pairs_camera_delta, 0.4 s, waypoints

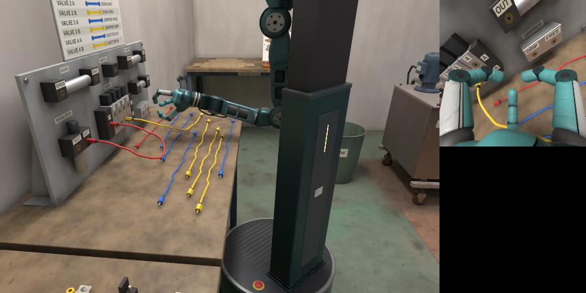R -259 -164 1246, -93 20 30, 36 61 70, 32, tips 0 -24 136, 21 12 136, -21 12 137. Base. Camera 1290, -2 -91 -42

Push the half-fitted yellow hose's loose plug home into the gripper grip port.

position x=+50 y=-15 z=+83 rotation rx=+19.2 ry=+4.0 rz=-17.1 grip=-1 index index_x=+0 index_y=+0 index_z=+0 middle middle_x=+1 middle_y=+0 middle_z=+0 | base forward=+0 left=+0 turn_left=+0.0
